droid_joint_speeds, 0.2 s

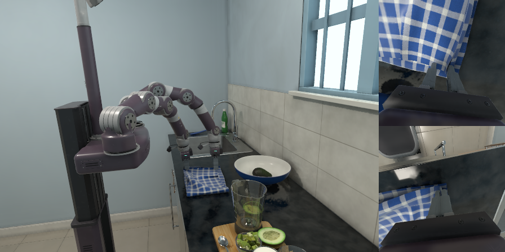R joints -58 74 17 52 2 26 56, 346 279 938, 9 17 -98, -2 98 17, 3. L joints 11 65 28 57 13 32 -28, 520 252 930, 0 -12 -99, 10 99 -12, 28. Torso joints 924. Camera 213 -1038 1513, 12 96 -24, 99 -14 -6

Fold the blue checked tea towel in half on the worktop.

[0.00, 0.00, 0.00, 0.00, 0.00, 0.00, 0.00, 0.94, 0.00, 0.07, -0.01, -0.05, 0.00, -0.01, 0.00, 0.70, 0.000]
